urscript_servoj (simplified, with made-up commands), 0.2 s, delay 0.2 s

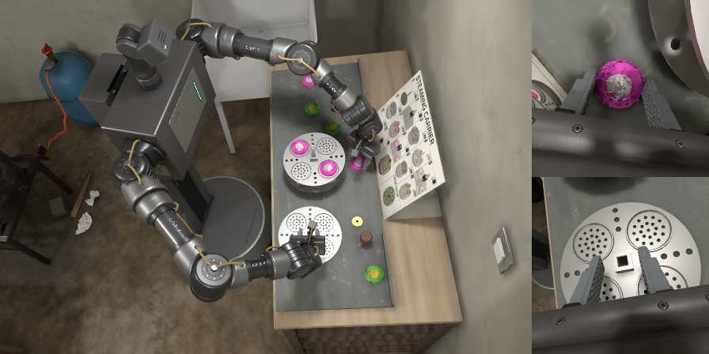R joints 85 41 -111 83 -40 37 -141, 544 -202 67, -15 69 -71, 98 21 0, 43. L joints 92 0 -140 48 -41 44 -144, 651 115 26, -11 -20 -97, -88 48 0, 56. Torso joints 731. Camera 744 -729 1506, -24 43 -87, 96 26 -14
right: servoj([1.4858, 0.7213, -1.9309, 1.4420, -0.6918, 0.6487, -2.4646])
right: rq_move(156)
left: servoj([1.6010, 0.0036, -2.4441, 0.8317, -0.7113, 0.7599, -2.5150])
left: rq_move(124)
set_torso([0.731])

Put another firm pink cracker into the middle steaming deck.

right: servoj([1.4904, 0.7239, -1.9290, 1.4486, -0.6948, 0.6471, -2.4608])
left: servoj([1.7329, 0.2387, -2.2404, 1.1807, -0.8561, 0.5358, -2.3336])
left: rq_move(137)
set_torso([0.728])
